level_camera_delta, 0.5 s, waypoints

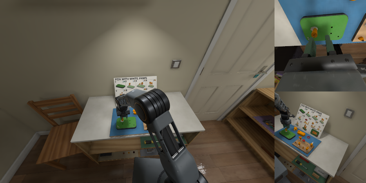R -106 646 434, -1 100 1, 98 1 19, 30. Base. Camera 761, 0 66 75, 100 0 0

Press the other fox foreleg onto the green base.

R638490479499416499504 B500500500
